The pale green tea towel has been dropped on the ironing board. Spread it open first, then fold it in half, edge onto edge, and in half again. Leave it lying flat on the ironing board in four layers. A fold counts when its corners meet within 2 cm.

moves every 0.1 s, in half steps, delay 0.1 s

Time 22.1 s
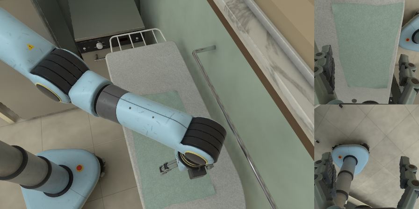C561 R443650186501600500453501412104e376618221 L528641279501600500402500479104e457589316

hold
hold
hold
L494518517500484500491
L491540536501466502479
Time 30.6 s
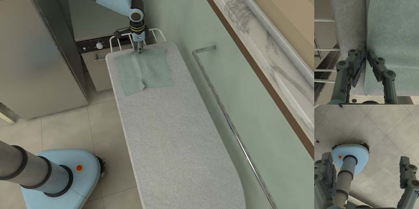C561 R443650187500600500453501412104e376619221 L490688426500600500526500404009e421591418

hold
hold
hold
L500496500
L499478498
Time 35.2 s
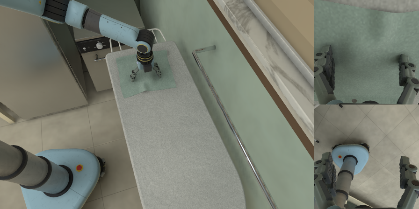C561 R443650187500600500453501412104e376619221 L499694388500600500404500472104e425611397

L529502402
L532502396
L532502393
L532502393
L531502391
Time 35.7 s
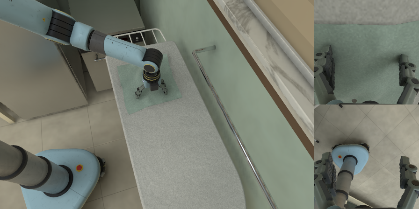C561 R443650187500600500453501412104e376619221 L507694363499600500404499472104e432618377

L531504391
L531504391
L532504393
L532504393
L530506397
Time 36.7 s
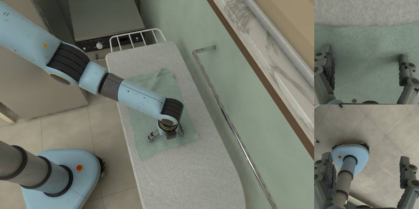C561 R443650187501600500453501412104e376619221 L521693316500600500404500473104e450608338

L503462494
L496442514
L494434525
L489440537
L489450544
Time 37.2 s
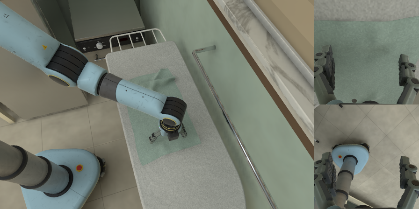C561 R443650187500600501453501412104e376619221 L520681316501600500404501472104e445613344

L489462544
L491472536
L492484521
hold
L499498503
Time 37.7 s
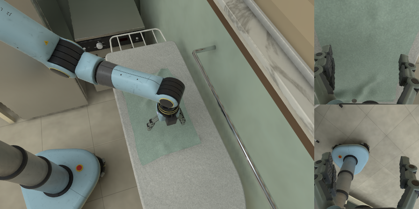C561 R443650187500600501453501412104e376619221 L518674324500600500404500472104e442616351

hold
hold
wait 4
R500500500 L498498501
R500504500
R500512500e502512499 Le502512503
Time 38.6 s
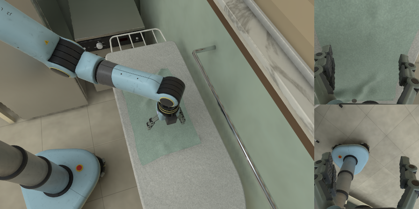C561 R443650187500600501453501412104e376619221 L518674325500600500404500472104e443615351

R498520501e500522500 L500498500e503520505
R498524501e502528499 Le503526505
R500528500e502530499 Le505528504
R500534500e502536499 Le506532506
R498538501e502540499 Le506536506
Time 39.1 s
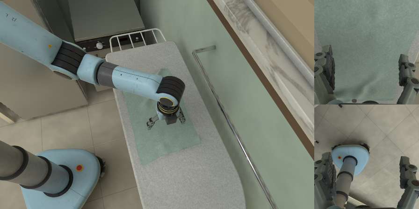C561 R443656187500600501453501412104e376626221 L518674325500600500404500472104e443622352

R498540501e500542500 Le507536505
R498542501e500542500 Le509536504
R500544500e500542500 Le509534504
R500544500e500542500 L502498499e511534503
R500542500e500544500 Le511534503
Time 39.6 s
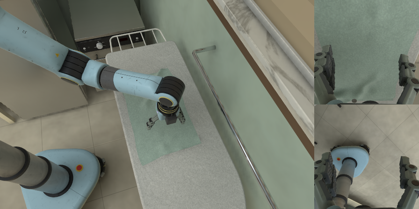C561 R443667187500600501453501412104e376637221 L518674325500600500404500472104e445631353

R498540501e502544499 L500500500498498501500e513534502
R498536501e502542499 Le511534503
R500532500e502538499 Le510530501
R500528500e502530499 Le509524499
R500522500e502524499 Le508518498
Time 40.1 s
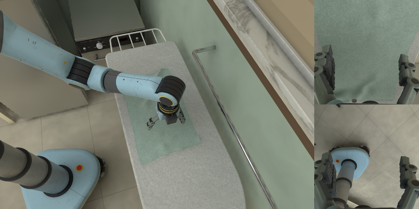C561 R444677187500600500453501412104e376647221 L518674325500600499404500472104e447640354

R498516501e500516500 L500500500
R498508501e500510500
hold
hold
hold
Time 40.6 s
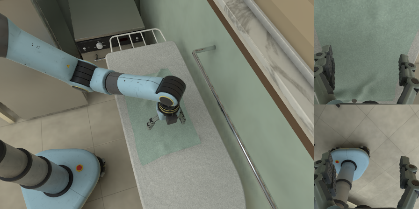C561 R443680187500600501453501412104e376649221 L518674325500600499404500472104e448641354

L508516474503500505500
L515534447502500508500
R501502497 L523548424501500502500
L526554425500500493500
L520560442
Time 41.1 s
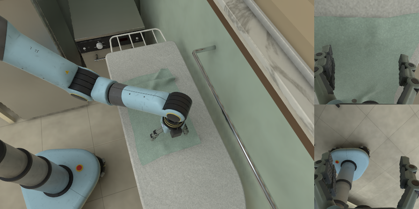C561 R444680186500600500453501412104e376649221 L523682312498600501404498471104e450639341

L510562466
L505556485
L501544495
L499524498
hold
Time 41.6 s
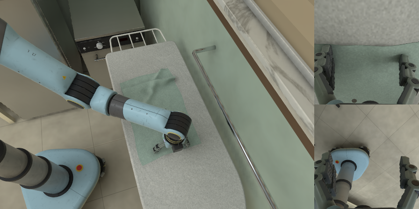C561 R443680187501600500453501412104e376649221 L524693308500600500404500471104e450638337

hold
hold
hold
L502512480
L507510461
L512510437
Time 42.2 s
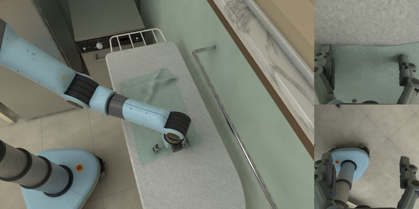C561 R443680187501600500453501412104e376649221 L525693306500600500404500471104e451636334

L514510425499502498500
L516510412488502495500
R500500500 L517508407479502492500
L519508406472502488500
L518506404470504488500
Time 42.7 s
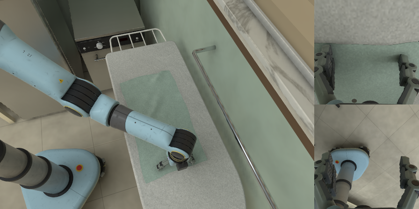C561 R443680187501600500453501412104e376649221 L529693287504600492404501472104e455628324

L517506414470502488500
L515508422473502490500
L512508437477502493500
L508506451483500494500
L503492473494500494500
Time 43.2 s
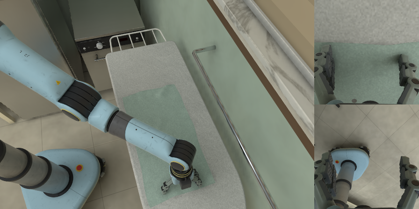C561 R443680187501600500453501412104e376649221 L533692269512595471404504474104e456624320

L498474492507500496500
L495460512518500499500
L493458527525498506500
L490470538528498512500
R500500500 L489480541529500513500
